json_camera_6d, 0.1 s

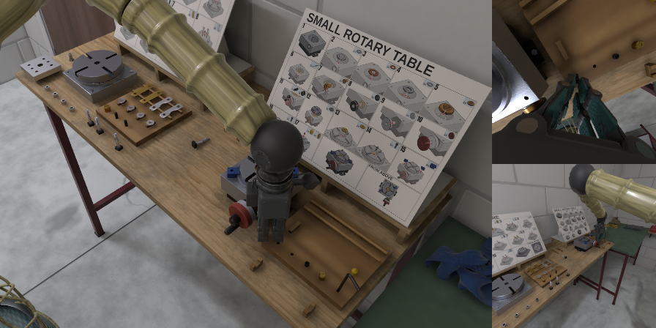R 49 133 894, -1 70 71, 0 71 -70, 9. Base. Camera 1650, 0 -70 -71
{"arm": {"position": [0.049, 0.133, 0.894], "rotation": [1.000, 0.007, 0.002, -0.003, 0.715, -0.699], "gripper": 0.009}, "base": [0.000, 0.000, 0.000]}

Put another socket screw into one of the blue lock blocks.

{"arm": {"position": [0.049, 0.131, 0.893], "rotation": [1.000, 0.007, 0.002, -0.003, 0.715, -0.699], "gripper": 0.000}, "base": [0.000, 0.000, 0.000]}
